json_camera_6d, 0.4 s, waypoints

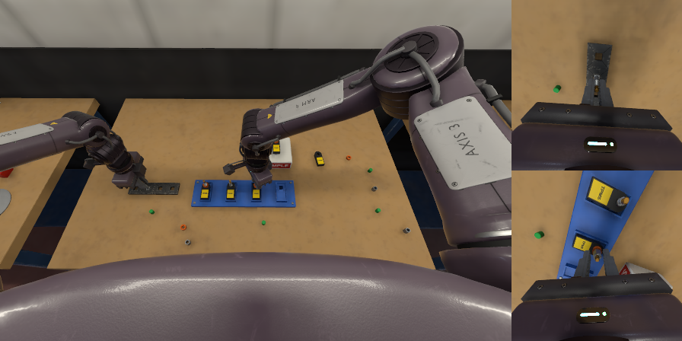R 4 42 718, 0 50 86, -46 -77 45, 23. L -398 46 731, 0 50 87, 0 -87 50, 8. Base. Head 0 60. Camera 702, 0 -50 -86
{"right": {"position": [0.004, 0.042, 0.718], "rotation": [-0.890, 0.393, -0.230, -0.456, -0.770, 0.446], "gripper": 0.023}, "left": {"position": [-0.398, 0.046, 0.731], "rotation": [-1.000, -0.003, 0.000, 0.002, -0.865, 0.501], "gripper": 0.008}, "base": [0.000, 0.000, 0.000], "head": [0.001, 1.039]}

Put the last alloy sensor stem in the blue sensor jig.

{"right": {"position": [0.003, 0.041, 0.719], "rotation": [-0.945, 0.282, -0.164, -0.327, -0.817, 0.475], "gripper": 0.000}, "left": {"position": [-0.398, 0.046, 0.731], "rotation": [-1.000, 0.010, -0.003, -0.010, -0.863, 0.505], "gripper": 0.000}, "base": [0.000, 0.000, 0.000], "head": [0.003, 1.038]}
